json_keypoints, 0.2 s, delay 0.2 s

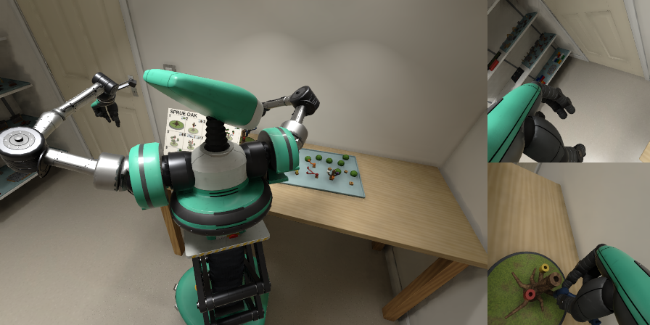R 636 -287 96, 0 0 -100, 92 39 0, 2, tips 15 34 124, 16 57 125, 7 45 62, -10 43 56, -22 42 51. L 475 369 331, 0 0 -100, -85 -53 0, 45, tips 15 -16 124, 24 -76 125, 6 -77 125, -10 -40 66, -21 -39 59. Base. Camera -513 91 835, 74 -23 -63, -28 -96 3
{"right": {"points": [636.5, -286.7, 215.7, 626.1, -291.4, 95.7, 646.3, -282.9, 95.7], "thumb": [15.0, 34.3, 124.5], "index": [15.9, 57.3, 125.4], "middle": [6.7, 45.1, 62.5], "ring": [-10.5, 42.5, 55.8], "little": [-21.7, 41.9, 50.8]}, "left": {"points": [475.1, 368.2, 450.9, 447.3, 351.4, 330.9, 502.7, 386.1, 331.0], "thumb": [15.3, -16.4, 124.1], "index": [23.8, -76.4, 125.0], "middle": [6.3, -77.0, 125.2], "ring": [-10.2, -40.3, 66.0], "little": [-21.2, -38.7, 59.3]}, "base": [0.0, 0.0, 0.000]}

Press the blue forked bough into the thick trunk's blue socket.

{"right": {"points": [636.8, -287.1, 211.0, 627.2, -291.4, 91.1, 645.9, -283.5, 91.0], "thumb": [16.1, 45.6, 121.1], "index": [17.8, 44.9, 121.5], "middle": [6.7, 45.0, 62.3], "ring": [-10.0, 42.1, 56.3], "little": [-21.2, 41.9, 50.7]}, "left": {"points": [475.1, 367.9, 451.0, 447.3, 351.1, 330.9, 502.8, 385.9, 331.1], "thumb": [15.3, -15.9, 123.8], "index": [23.8, -76.1, 125.0], "ring": [-10.2, -40.3, 66.1], "little": [-20.9, -38.8, 59.3]}, "base": [0.1, -0.1, 0.000]}
